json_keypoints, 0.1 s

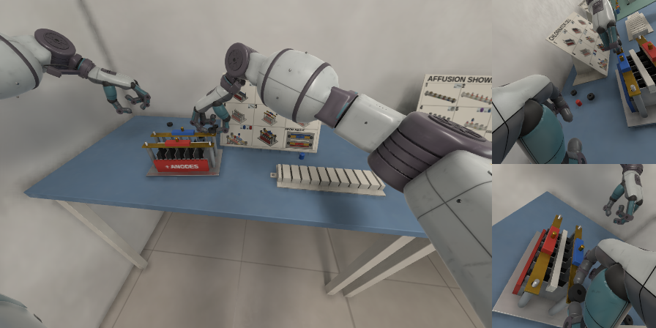R 708 342 113, 0 0 -100, -18 98 0, 16, tips 23 33 133, 29 84 135, 9 55 88. L 689 672 153, 11 -10 -99, -70 70 -14, 18, tips 25 -32 134, 25 -85 135, 9 -55 92. Camera 256 31 420, 71 28 -65, 37 -93 0
{"right": {"points": [708.3, 342.6, 233.0, 711.6, 324.4, 113.1, 705.2, 360.2, 113.0], "thumb": [22.6, 32.7, 132.7], "index": [28.5, 84.1, 134.6], "middle": [8.5, 54.8, 88.0]}, "left": {"points": [676.4, 683.8, 271.8, 675.9, 685.5, 150.3, 702.3, 659.1, 155.7], "thumb": [24.5, -31.6, 133.6], "index": [25.4, -85.0, 134.7], "middle": [8.7, -54.5, 92.5]}}

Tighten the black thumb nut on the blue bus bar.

{"right": {"points": [708.4, 342.9, 233.0, 711.3, 327.4, 113.1, 705.9, 357.6, 113.0], "thumb": [8.2, 36.8, 132.7], "index": [41.9, 78.5, 134.6], "middle": [8.5, 54.8, 87.7]}, "left": {"points": [676.6, 683.9, 271.6, 675.9, 685.8, 150.1, 702.8, 658.9, 155.6], "thumb": [24.5, -31.5, 133.6], "index": [25.5, -85.7, 134.7], "middle": [8.8, -54.5, 92.6]}}
